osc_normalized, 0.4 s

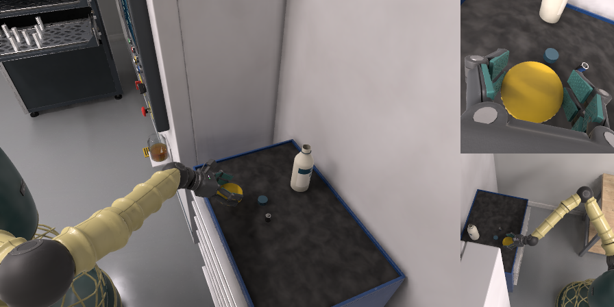R 874 -257 1035, 80 -2 -60, -3 -100 0, 87. Camera 621 -946 1888, 25 69 -68, 93 -36 -2

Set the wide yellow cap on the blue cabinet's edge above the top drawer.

[-0.058, 0.088, -0.227, 0.000, 0.000, 0.000, -0.37]
